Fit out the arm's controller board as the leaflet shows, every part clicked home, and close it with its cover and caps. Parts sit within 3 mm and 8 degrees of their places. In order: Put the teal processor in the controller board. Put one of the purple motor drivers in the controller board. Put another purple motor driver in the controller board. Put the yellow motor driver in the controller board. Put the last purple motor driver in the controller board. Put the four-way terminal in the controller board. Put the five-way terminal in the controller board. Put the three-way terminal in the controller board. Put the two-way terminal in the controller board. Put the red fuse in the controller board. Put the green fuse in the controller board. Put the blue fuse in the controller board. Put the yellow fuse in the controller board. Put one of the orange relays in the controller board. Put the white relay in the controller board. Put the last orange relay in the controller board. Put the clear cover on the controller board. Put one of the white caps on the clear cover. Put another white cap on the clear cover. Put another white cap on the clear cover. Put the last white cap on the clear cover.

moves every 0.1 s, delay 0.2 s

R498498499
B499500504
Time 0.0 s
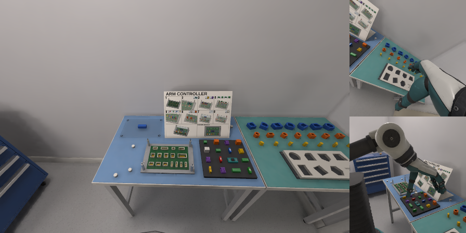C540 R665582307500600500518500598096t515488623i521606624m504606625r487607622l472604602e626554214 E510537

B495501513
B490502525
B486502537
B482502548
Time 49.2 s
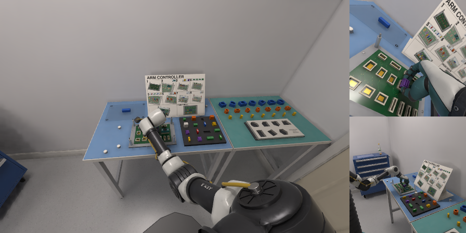C542 R478660396500600501490499599021t516527624i523563625m507563625r490543556l478542551e513621298 E464540

hold
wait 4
R499499498
R499500498
hold
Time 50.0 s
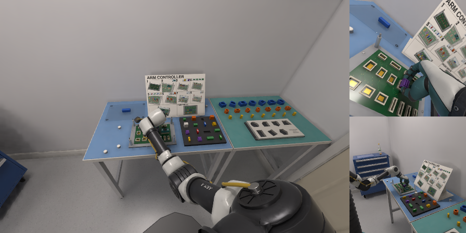C542 R478660395500600501490499599021t516527624i523563625m507563625r490543556l478542551e513621298 E464540

R500500499t502530489i498485495m498487495
hold
R500501499
hold
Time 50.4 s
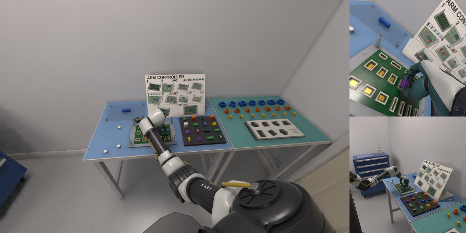C542 R478660395500600501490499599021t516527624i523563625m507563625r490543556l478542551e513621298 E464540

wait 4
R500502499t503534486i498483493m500485493
R500504499i498482493
R500506499t503535486
R500506499
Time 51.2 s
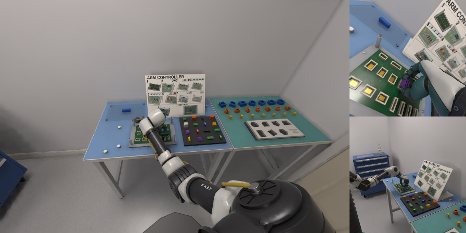C542 R478660395500600501490499599021t515527624i523563625m506563625r490543556l478542551e513621298 E464540

R501507499
R501507499
R501508499
R500506499
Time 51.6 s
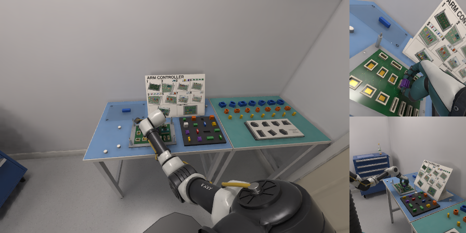C542 R478661396500600502490499599021t515527624i523562625m507562625r490543556l478542551e513621298 E464540

R500506499
R501507499
R501508499
hold
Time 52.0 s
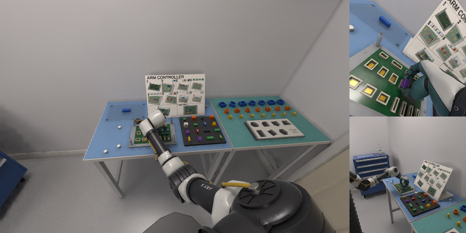C542 R478662396500600501490499599021t515526624i523562625m507562625r490543556l478542551e513622298 E464540

R501509499
hold
R501509499499500499500
hold
R501510499
Rm499484493
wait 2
R500507499
R500504499
R500501499
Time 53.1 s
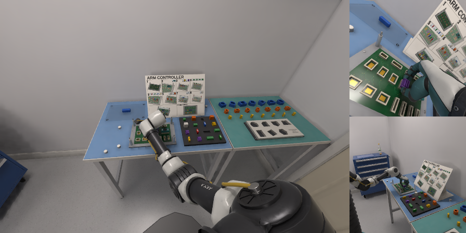C542 R478662396500600502490498599021t515526624i523562625m508562624r490543556l478542551e513621299 E464540

R500499499
R500498499
R500496499
hold
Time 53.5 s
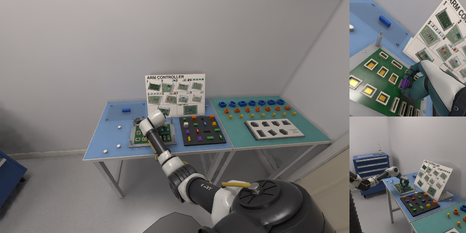C542 R478661395500600501490499599021t515526624i523562625m508562625r490543556l478542551e513621298 E464540

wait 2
Rt502519495i499491498m499492497
Rt500499500i500499500m500499500
Rt500498500i500502500m500502500
Rt500496500i500504500m500504500
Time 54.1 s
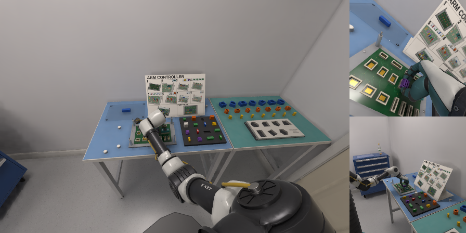C542 R478661395501600501490499599022t515526624i523563625m508563625r490543556l478542551e513621297 E464540

Rt500494500i500509500m500510500r500499502l500499501
R500498498m499509500r500500504l501498505
Rt500498500m499506500r500499504l500498503
Rt500501500r500497504l501498506
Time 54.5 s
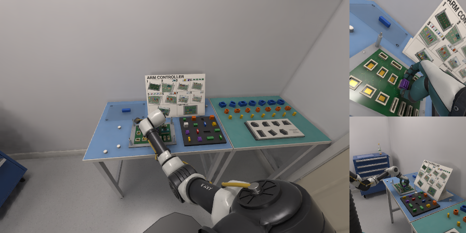C542 R478661395501600501490499599034t515520624i523569626m508570625r490542557l478542551e513621297 E464540

Rr500498504
Rr500498504
Rt500501500r500500502l500500502
Rr500500502
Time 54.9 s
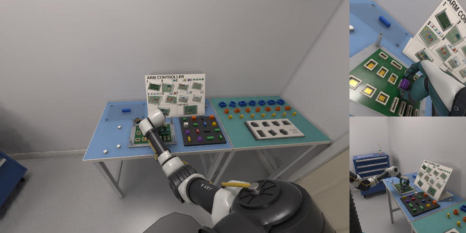C542 R478661395501600501490499599038t515520624i523572626m507573625r490540563l479539558e513621297 E464540

Rl500500501
Ri500501500r500500502
R500496499
R500493499
R500488499
R501484499
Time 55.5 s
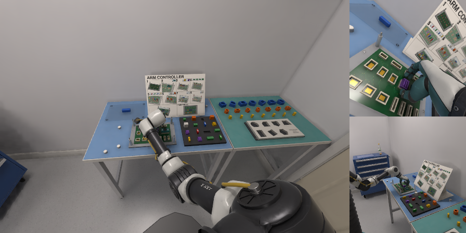C542 R478660395501600501490499599038t515520624i523573626m507573625r490540566l479539559e513621297 E464540

R505481499
R511482500
R521488501
R529493502
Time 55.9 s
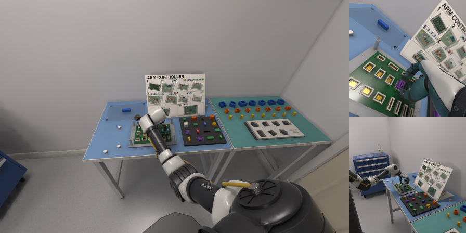C542 R479655395501600501490499599038t515521624i523573626m507573625r490540566l479539559e513621298 E464540

R534497503
R535497503499501501500
R537499501
R538499500
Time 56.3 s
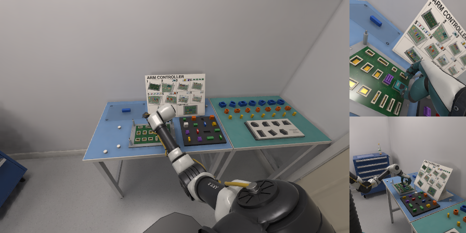C542 R491653396501600501490499599038t515521624i523573626m507573625r490540566l479539559e522623299 E464540

R536500496
R533499492
R533499488
R533499487
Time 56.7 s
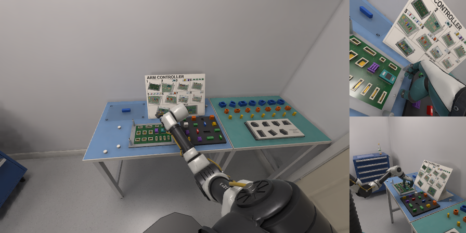C542 R506653396500600500491500600038t515521624i523573626m507573625r490540566l479539559e536624299 E464540

R532499486
R531499485
R533498485
R534498485
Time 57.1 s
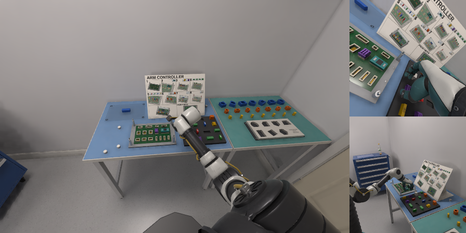C542 R519653391500600500491500600038t515521624i523573626m507573625r490540566l479539559e553624296 E464540

R534499485
R532500485
R530502487
R526504490
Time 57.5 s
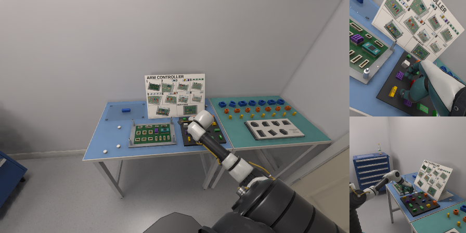C542 R533654385500600500491500600038t515521624i523573626m507573625r490540566l479539559e574617292 E464540

R519506493
R514508495
R509507497
R505504498
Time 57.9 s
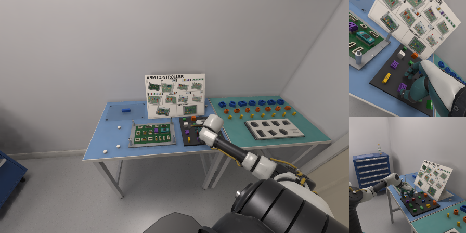C542 R542656381500600500491500600038t515521624i523573626m507573625r490540566l479539559e590605289 E464540

hold
R500499499
hold
hold
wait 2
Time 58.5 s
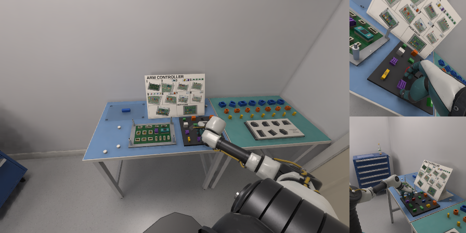C542 R544658380500600500491500600038t515521624i523573626m507573625r490540566l479539559e592603289 E464540

R499499499
hold
hold
R499498500
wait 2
R499500499
R499502500
R499505500
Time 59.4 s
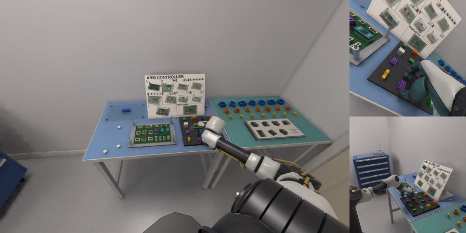C542 R544658380500600500491500600038t515521624i523573626m507573625r490540566l479539559e592603289 E464540

R498506500
R498506499
R499506499
R500505499
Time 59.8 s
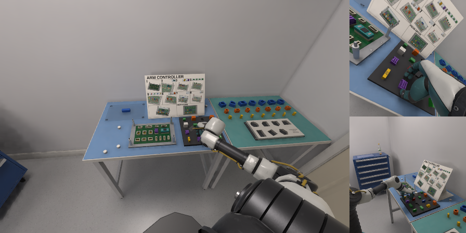C542 R544660381500600500491500600038t515521624i523573626m507573625r490540566l479539559e590606288 E464540

R500504499
hold
hold
Rm500502501
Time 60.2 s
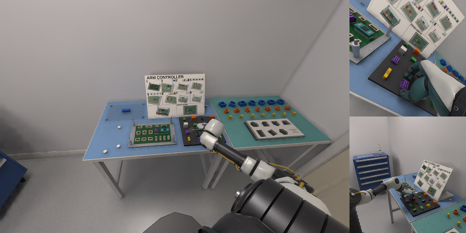C542 R544662381500600501491499600037t515521624i523573626m506572625r490540566l479539559e589608287 E464540

hold
hold
R499498499t500505500i500495500m500494500
hold
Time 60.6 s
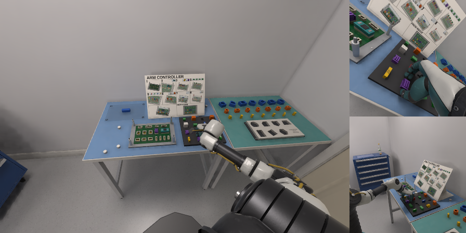C542 R544663380500600500491500600038t515521624i523573626m506574626r490540566l479539559e588609286 E464540

Ri500494500m500494500
Rt499504500i500494500m500494500
Rt499499500i500494500m500494500
Ri500494500m500494500
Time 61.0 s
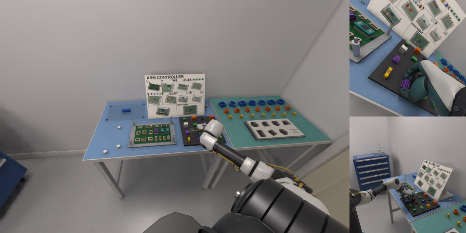C542 R544663380500600500491500600029t516524624i523568626m506568626r490540566l479539559e588609287 E464540

Rt500502499i500498499m500498499
Rt501517496i499495498m500495497r500501498l500500499
Rt503528492i499490497m499490495r500500497l501500497
Rt503533488i498486495m499486493r500500497
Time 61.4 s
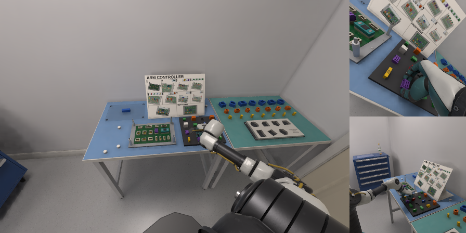C542 R544663381500600500491500600025t515523625i524563626m506563626r490540566l479539559e588609287 E464540

Rt503531489i498485495r500500497
Ri497484494m499484493r500500497l500500497
Rr500500497
Rr500500497
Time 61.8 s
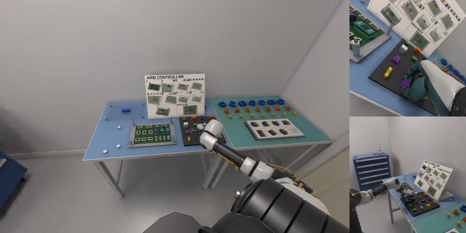C542 R544663380500600500491500600021t515527624i524563625m506563625r490540563l479539557e588609287 E464540

Rt503531488r500500497l500501498
hold
R499497499
R500496499r500501498l500501498
